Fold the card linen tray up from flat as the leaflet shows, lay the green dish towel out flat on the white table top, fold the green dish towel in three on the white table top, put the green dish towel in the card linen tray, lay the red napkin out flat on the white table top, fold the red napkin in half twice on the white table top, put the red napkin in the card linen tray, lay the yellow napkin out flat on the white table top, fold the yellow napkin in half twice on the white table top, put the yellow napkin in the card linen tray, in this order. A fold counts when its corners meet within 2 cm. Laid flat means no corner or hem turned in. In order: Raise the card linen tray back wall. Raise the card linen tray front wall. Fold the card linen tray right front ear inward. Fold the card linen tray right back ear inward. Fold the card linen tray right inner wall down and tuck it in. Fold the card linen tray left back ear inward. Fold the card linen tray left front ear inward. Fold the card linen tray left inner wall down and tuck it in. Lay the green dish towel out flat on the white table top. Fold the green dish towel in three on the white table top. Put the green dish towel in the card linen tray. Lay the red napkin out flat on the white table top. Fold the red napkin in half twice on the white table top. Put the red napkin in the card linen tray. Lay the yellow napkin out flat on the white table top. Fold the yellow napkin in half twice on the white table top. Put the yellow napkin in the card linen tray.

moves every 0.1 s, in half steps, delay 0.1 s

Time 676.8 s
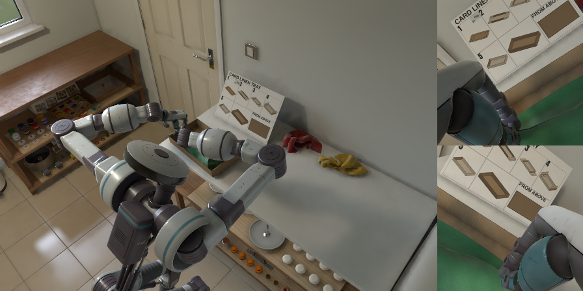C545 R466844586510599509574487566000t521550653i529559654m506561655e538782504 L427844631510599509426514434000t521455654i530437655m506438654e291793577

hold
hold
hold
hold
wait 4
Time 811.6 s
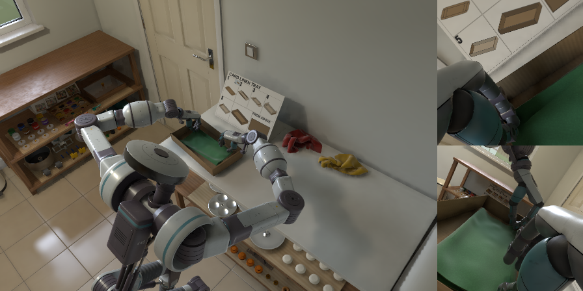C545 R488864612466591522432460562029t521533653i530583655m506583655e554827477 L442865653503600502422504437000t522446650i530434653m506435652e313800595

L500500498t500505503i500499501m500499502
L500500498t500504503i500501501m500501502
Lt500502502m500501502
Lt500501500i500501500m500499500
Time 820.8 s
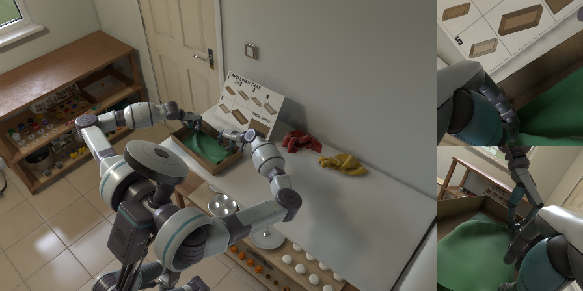C545 R486864614466591522432460562029t521533653i530583655m506583655e552827481 L444865651504600504424505435000t522445651i530435653m506433653e313801595

R505502495 L510502502i500506498
R505502495 L510500502m500503499
R505502495e505494495 L509500503
R505500495 L507500503
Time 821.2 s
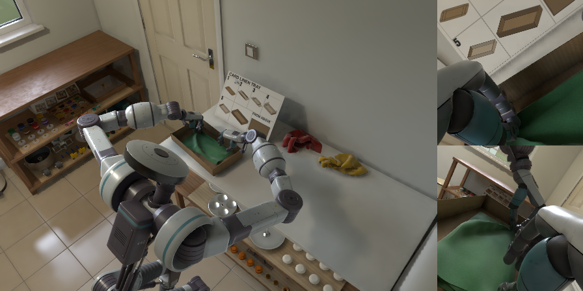C545 R487864613466591522432460562029t521533653i530583655m506583655e553828479 L446865651504600504424505435000t522445651i530435653m506433653e315802596

L503500504i499507498
Lm501503499
Lt501491497i499507497
hold
hold
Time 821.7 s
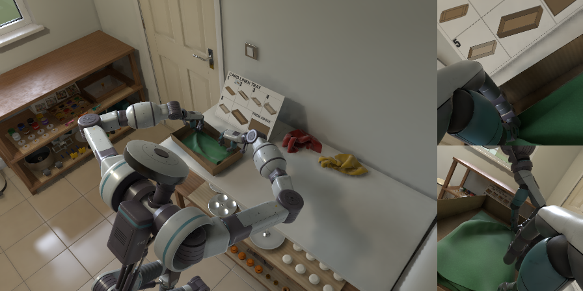C545 R487864613466591522432459562029t521533653i530583655m506583655e554827479 L447865652504600504425505435000t522445651i530435653m506434653e316802597

R498488498 L498490500
R496474499 L494478499500498500500t500495498i500504498m500502499
R493466497500502498500 L494470499t500504500i500497500m500497500
R493468495498506498500t500499500i500501500 L493472497500498500500t499508502i500496501m500496501
R491470493491514495500 L495472497498498500500t499512502i500492501m500492501
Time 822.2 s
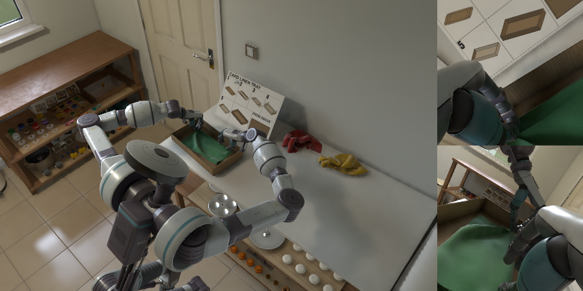C545 R487860613466591522433460562029t521533653i530583655m506583655e555824479 L446862652504600504425506434000t522446651i530434653m506434653e315801596

R493472491487522492500t500498500i500501500m500501500e520416497 L497472496498500502500t500508502i500496501m500496501
R490468489484526488500e518390499 L497470494498500502500t500507501i500494501m500495501
R492472485482528487500i500501500m500501500 L497472492496500503500t500502500i500498500m500499500
R491474483482528487500m500501500 L497476492496500503500t500504500i500495500m500496500
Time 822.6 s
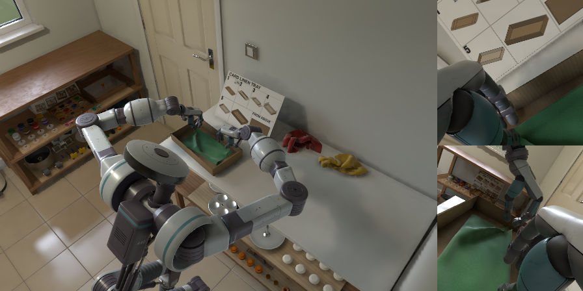C545 R485854611474595519440469574032t521532653i530584655m506584655e558809478 L445856651503600503425504433009t521457653i530428654m506427655e314800596

R495478483484526488500t500499500i500501500m500501500 L497482492t500501500i500499500m499500500
R497484482486524490500 L499484492498500502500t500504500i500496500m500496500
R499490482487522492500i500501500m500501500e492420503 L499486492498500502500t500501500i500499500m500499500
R500492484489520492500e490430503 L501490492498500502500t500505500i500496500m500495500
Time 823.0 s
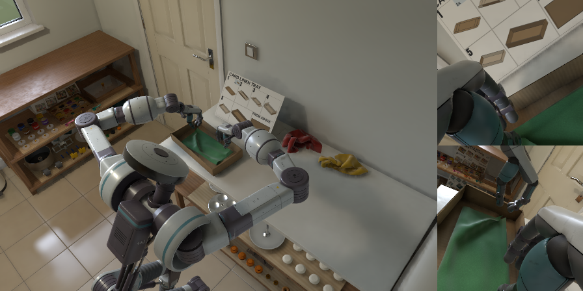C545 R485850607485598511453483587033t521531653i530585655m506585655e558788479 L444852649502600501425502433015t521460653i530424654m506425655e314799596

R500494486491516491500 L499494492498500502500t500507500i500493500m500493500
R500498490493510495500 L499498494t500508500i500492500m500492500
hold
hold
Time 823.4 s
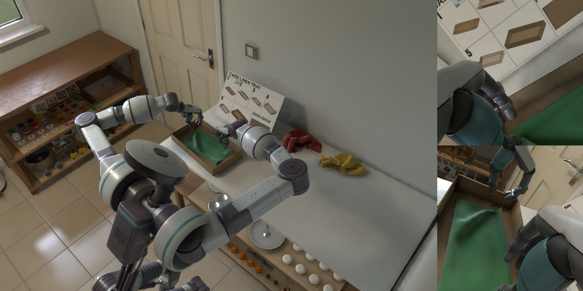C545 R485849604490599506463491592034t521531653i530586655m506586655e557778479 L444850648500600500425500433029t521467653i530417654m506417655e314799596

hold
R499504508502494500500 L509504503504500497500t500499500i500502500m500502500
R498506514502490500500 L517508505507500493500t500497500i500501500
R499510518502486500500 L523512507509502491500t500496500i500504500m500504500
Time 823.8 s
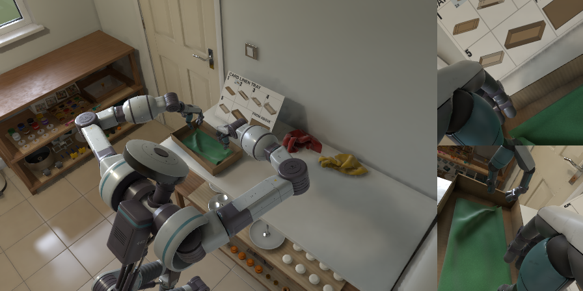C545 R485849604490599506462491592034t521531653i530586655m506586655e557778479 L444850648501600501425501433034t521469653i530415654m506415655e314799596

R499510518502484502500 L523512507510502488500t501495499i500501499m500501499
R497514519504482501500 L523514507510502486500t500499500i500501500m500501500
R496516517504480501500 L521516505512502486500t500497500i500502500m500504500
R495520517504480501500 L519518505514500484500i500506501
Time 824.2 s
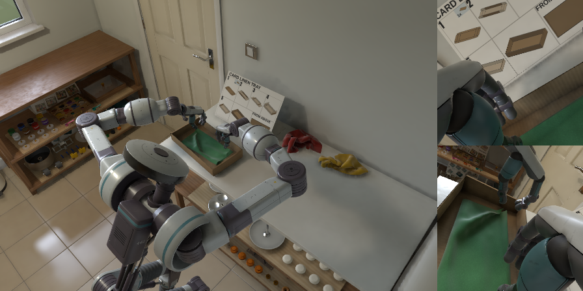C545 R485852608489599507452489587034t521531653i530586655m506586655e556785482 L450853650509599507425511435026t522464653i530418654m506418654e314800596

R495524517504478501500e492544515 L514522502516500483500t500496500i500509500m500505500
R492528515506478501500e492546515 L510526498515502481500t500496500i500504500m500505500
R492526513506478501500 L503528495515502481500t500496500i500505500m500505500
R493530509504480501500 L499528496513502482500t500496500i500504500m500505500
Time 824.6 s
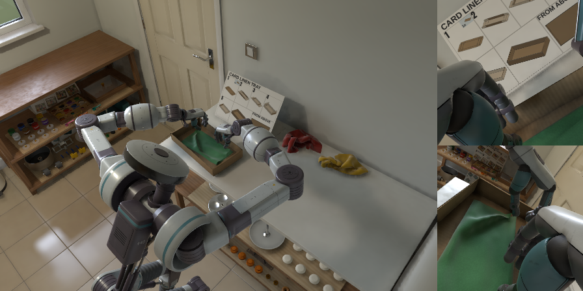C545 R483856611487599508439486578034t521531653i530586655m506586655e554795486 L453857650520596517427526437017t522461653i530425654m506423655e312801595

R495530507504484501500 L502528498514502484500t500496500
R496530503502488502500 L502528498510502488500t500497499i500502499
R500526502 L500526498t499500500i500501500
R500522500500498500500 L498524500502500498500t500499500i500501500m500501500
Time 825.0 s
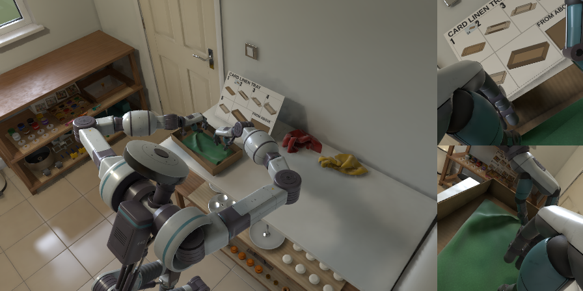C545 R482862613486598510430483570034t521531653i530586655m506586655e553805488 L454863650530592526430540441008t522456653i530429654m506428655e309802593

R500518500 L500520498t500494499i500504499m500502499
R500510500 L500514498t500500501i500499500m499500500
Lt500501500m500499500
Lt500504501
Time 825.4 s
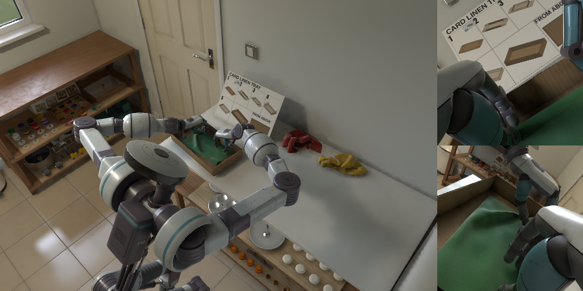C545 R482866613485598510430483569034t521531653i530586655m506586655e552808488 L454867650531591526430541441002t522453652i530431654m506429654e309803593

hold
Lt499504501
hold
Lt499505501
Rt501499500
Lt499505502
R500504502 Lt499505502
L500504500t499506502
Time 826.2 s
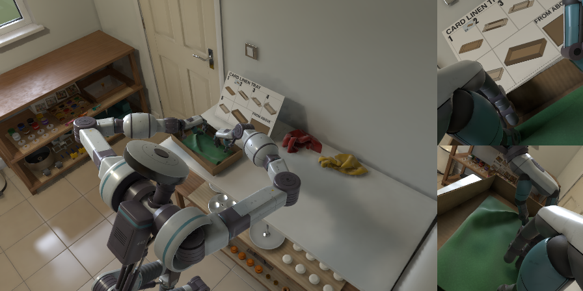C545 R482866613485598510430483569035t522530653i530586655m506586655e552808488 L454866650531591526430541441006t521454653i530428654m506428654e309803593

R500504500 L498506500
hold
R502504500t499500500 Lt500507501
R504502497
R506502497
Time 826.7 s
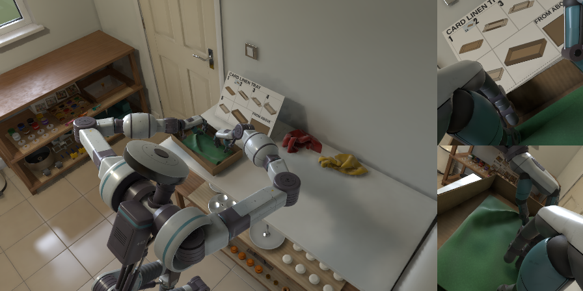C545 R482866613486598510430483569035t522531653i530586655m506586655e552808488 L454866650531591526430541441005t521454653i530428654m506428654e309803593

R505502495e503494495 Lt499508502
R505502495t500499501
R507500493t500498501 Lt499508502
R505502493
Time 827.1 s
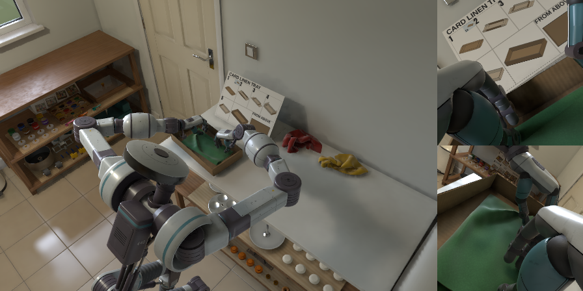C545 R483866612486599510430483569033t521532653i530586655m506586655e553807487 L454866650531591526430541441006t522455653i530428654m506428654e309802593

R505502493t500497501 Lt499508502
R505502495t500496501
R505502495
R505502495t500495500
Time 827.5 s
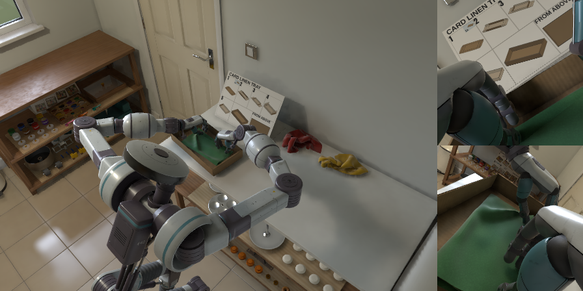C545 R484866610486598510430483569032t521533653i530586655m506586655e554807485 L454866650531591526430541441006t522455653i530428654m506428654e309802593

R506502497t500495500 Lt499509501
R504504499
hold
Rt500496501
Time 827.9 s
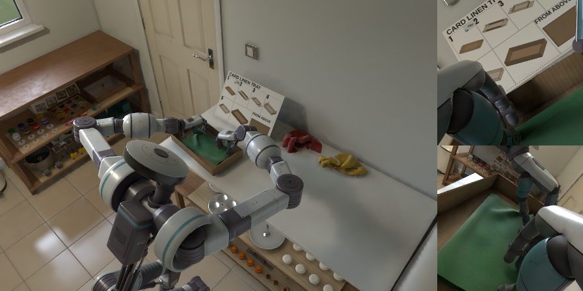C545 R485866610485598510430483569034t522531653i530586655m506586655e554807484 L454866650531591526430541441007t521456653i530428654m506428654e309802593

Lt499508502
L500504502t499505501
L500496502t500498499i500502499m500501499
L500488500t500502501i500499500m500499500
L498478500
Rt499496500 L496472501t500504501i500496501m500496501
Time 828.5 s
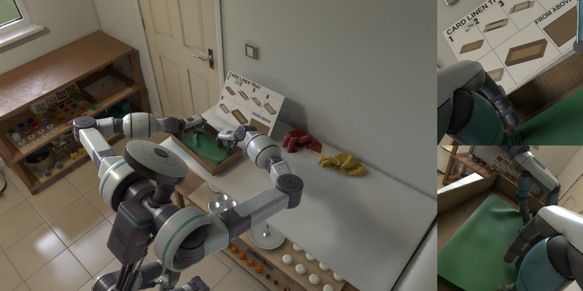C545 R485866610486599509430483569035t522530654i530586655m506586655e554807484 L454865650531591526430541441007t521456653i530429654m506429654e309802592

L495470505495500505500t500503500i500496500m500496500
L491472507490498512500t500501500i500498500m500498500
L485474510484498517500t500503500i500496500m500497500
L481478509483498519500t500501500i500498500m500499500
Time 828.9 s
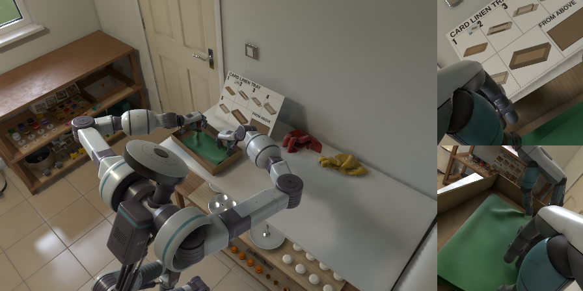C545 R485866610486599509430483569035t521530653i530586655m506586655e554807484 L452860650528593523429536440015t521460653i530425654m506424654e309801592

L479486507485500521500t500504500i500495500m500495500
L481496505485500519500t500501500i500499500m500499500
L482502503486500516500t500504500i500497500m500496500
L482506503486500516500t500501500i500499500m500499500e512494510
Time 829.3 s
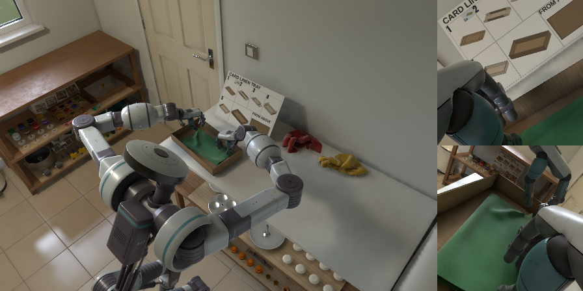C545 R485866610486599509430483569035t521530653i530586655m506586655e554807484 L448857651515598513426520436021t521463653i530421654m506421654e310800593

L482510501488500514500t500505500i500496500m500496500
Rt499497501 L484510502490500512500t500506500i500494500m500495500
Li500495500m500495500
L498504500
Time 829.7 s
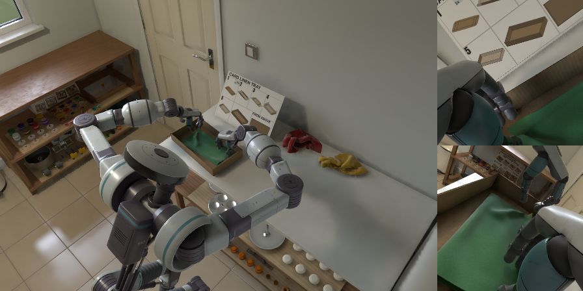C545 R485866610486599509430483569035t521530653i530586655m506586655e554807484 L444858651506600504424507435029t521467654i530417654m506417654e312799595

Rt499497500
hold
Rt499498500 Lt501499500i500501500m500501500
L500504500498498502500
L502506500498496502500t500497500
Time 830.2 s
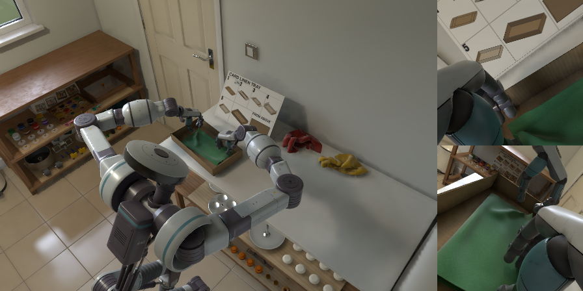C545 R485866610486599509430483569035t521530653i530586655m506586655e554807484 L443859651504600504424506435034t521469653i530415654m506415654e312799595

L502510502498494502500
L502514502498492502500t500493499i500503500m500502500
L502518502498492502500t500498500i500502500m500503500
L504520501498492502500t500498500i500501500m500501500
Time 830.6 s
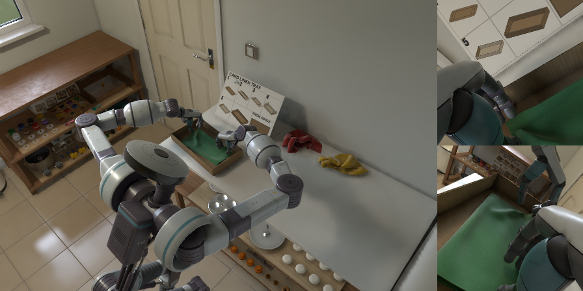C545 R485866610486599509430483569035t521530653i530586655m506586655e554807484 L443861651503600502427503431028t521465653i530417654m506416654e313800596

L504520499498494502500t501494498i500503499m500502499
L502520500498496502500t500499500i500502500m500502500
L500520500t500498500i500501500m500501500
L500518502t500496500i500502500m500502500
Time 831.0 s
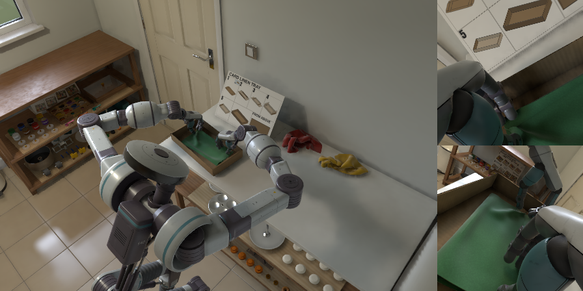C545 R485866610486599509430483569035t521530653i530586655m506586655e554807484 L444865651501600501430501429022t522462653i530419654m506419654e315801597

L500512500502500498500t500500501i500501500m500502500
L498504498t500499500i500503500m500504500
L493500495t500499500i500503500m500504500
L495502495502500500500t500498500m500504500
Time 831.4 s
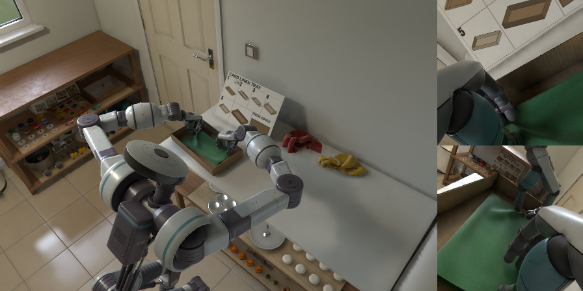C545 R485866610486599509430483569035t521530653i530586655m506586655e554807484 L444867651502600502430503428018t522460653i530421654m506422654e315801596

L497502494t500498500i500503500m500504500
L497502494502500498500t499498500i500503500m500504500
L495500497t500498500i500503500m500504500
L495500497i500503500m500504500
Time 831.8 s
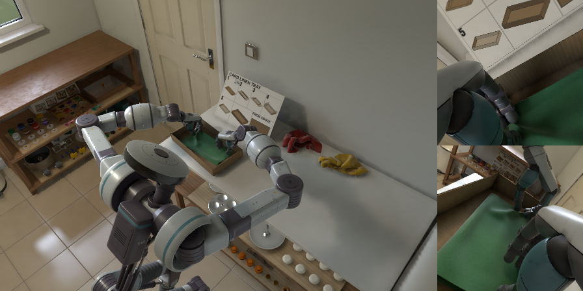C545 R485866610486599509430483569035t521530653i530586655m506586655e554807484 L443867650503600503430504429010t521456652i530425654m506427654e313801595

L495502497502500500500t500498501i500503501m500504501
L495502497502500498500i500503500m500504500
Lt500498501i500505500m500505500
Lt500496500i500506500m500506500
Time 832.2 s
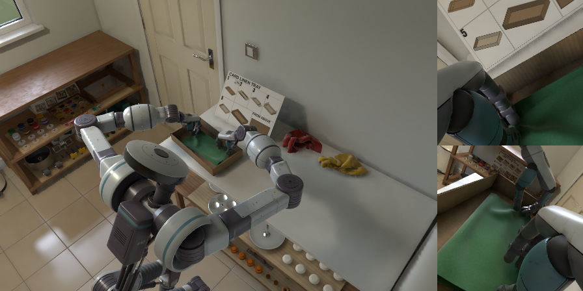C545 R485866610486599509430483569035t521530653i530586655m506586655e554807484 L442867649504600504430506428003t522453653i530428655m506432655e312801594

Lt500496500
Lt500495500i500506500m500505500
Lt500494500i500507499
Rt500498501 Lt500493499i500508498
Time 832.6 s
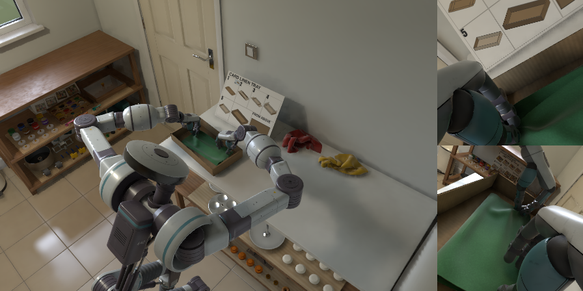C545 R485866610486599509430483569035t521530653i530586655m506586655e554807484 L442867649504600504430506429000t522452654i530432656m506437655e311800594

Lt500491497i499508497m500503498
L500504500t501484494i499513495m500505497
Lt502479492i499517494m500506497
hold
R500504500
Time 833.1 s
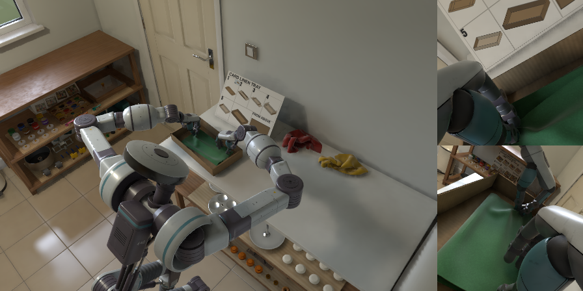C545 R485866610486599509430483569035t521531654i530586655m506586655e554807484 L442867649504600504430506429000t521450654i531432656m506442653e311800594

Rt499498500
Li498515494
L503498504
L503494506
Rt500497500 L505492507
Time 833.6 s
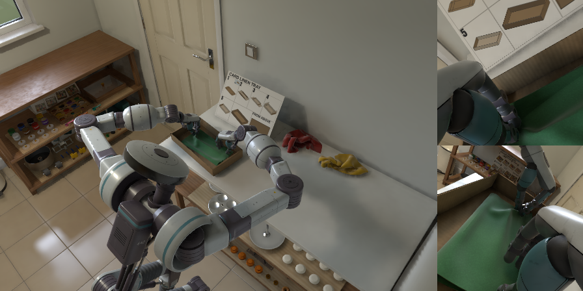C545 R485866609486599509430483569034t521531653i530586655m506586655e555807484 L442867649504600504430505429000t520450654i531433656m506443652e312800594

L505492507
L506492511
L506494513
L508496515
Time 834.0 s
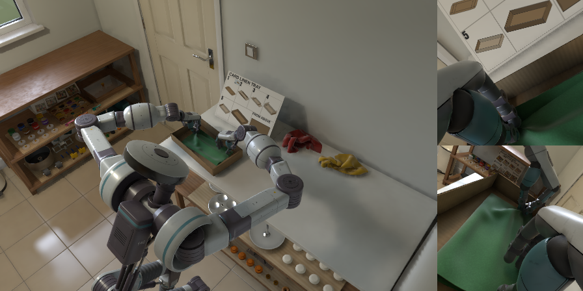C545 R485866610486599509430483569035t521531653i530586655m506586655e555807484 L443865651504600504430506429000t520450654i531433656m506443652e313801595

L508498515
L508498515
L506500511
L503500508
